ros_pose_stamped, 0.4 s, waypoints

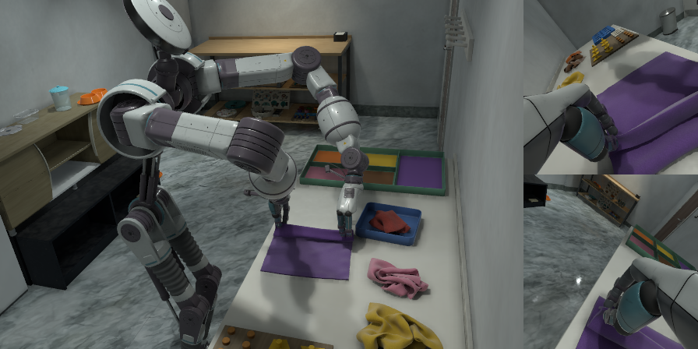R 413 19 59, 0 0 -100, 6 100 0, 0, tips 22 51 151, 30 71 154, 6 67 152. L 655 -14 59, 0 -2 -100, 5 100 -2, 0, tips 22 -49 152, 29 -69 155, 6 -67 153. Base. Camera 716 -1452 1024, -21 87 -45, 98 20 -7
right_pose: {position: {x: 0.4133, y: 0.0191, z: 0.0587}, orientation: {x: -0.029, y: -1.000, z: -0.001, w: 0.001}}
right_gripper: {position: 0.0000}
right_thumb: {thumb_x: 0.0224, thumb_y: 0.0510, thumb_z: 0.1513}
right_index: {index_x: 0.0296, index_y: 0.0710, index_z: 0.1544}
right_middle: {middle_x: 0.0058, middle_y: 0.0667, middle_z: 0.1524}
left_pose: {position: {x: 0.6549, y: -0.0138, z: 0.0586}, orientation: {x: -0.025, y: -1.000, z: 0.008, w: 0.001}}
left_gripper: {position: 0.0000}
left_thumb: {thumb_x: 0.0216, thumb_y: -0.0487, thumb_z: 0.1519}
left_index: {index_x: 0.0288, index_y: -0.0695, index_z: 0.1548}
left_middle: {middle_x: 0.0059, middle_y: -0.0668, middle_z: 0.1526}
base: {forward: 0.0000, left: 0.0000, turn_left: 0.000}

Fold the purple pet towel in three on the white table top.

right_pose: {position: {x: 0.4137, y: 0.0050, z: 0.0383}, orientation: {x: -0.028, y: -1.000, z: -0.001, w: 0.001}}
right_thumb: {thumb_x: 0.0253, thumb_y: 0.0761, thumb_z: 0.1402}
right_index: {index_x: 0.0290, index_y: 0.0514, index_z: 0.1459}
right_middle: {middle_x: 0.0059, middle_y: 0.0614, middle_z: 0.1496}
left_pose: {position: {x: 0.6551, y: -0.0258, z: 0.0380}, orientation: {x: -0.025, y: -1.000, z: 0.008, w: 0.000}}
left_thumb: {thumb_x: 0.0252, thumb_y: -0.0760, thumb_z: 0.1399}
left_index: {index_x: 0.0290, index_y: -0.0486, index_z: 0.1460}
left_middle: {middle_x: 0.0064, middle_y: -0.0607, middle_z: 0.1497}
